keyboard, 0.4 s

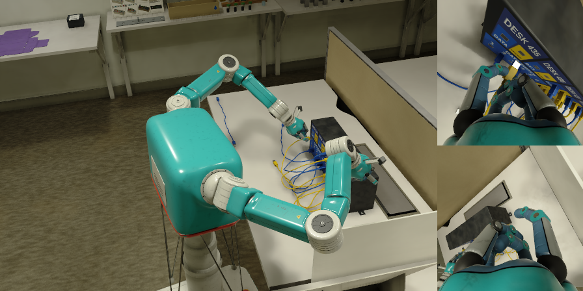R 446 991 1163, 60 77 23, -71 64 -28, 0, tips 0 18 95, 18 0 123, 0 -16 67, -18 0 123. L 321 1175 1679, 61 79 8, 79 -61 9, 0, tips 0 -18 95, 12 0 121, 0 16 67, -11 0 120. Base. Camera 2014, -4 58 81, 100 7 0

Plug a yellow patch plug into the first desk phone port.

L> d4 w1 i1
